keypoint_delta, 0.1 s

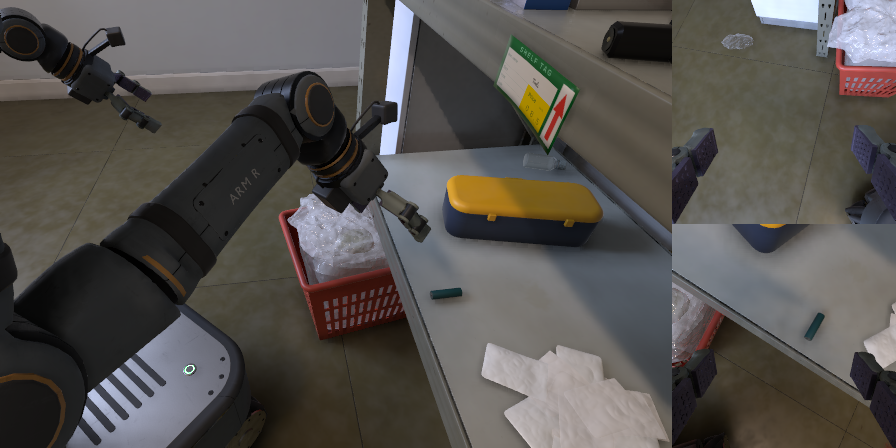R 85 363 429, 54 81 21, 61 -21 -76, 106. L -358 358 746, 56 73 38, 43 13 -89, 106. Camera 871, 1 66 76, 100 -2 0

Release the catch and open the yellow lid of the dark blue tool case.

R528507549534484507505488486 L500500500500500500500500500
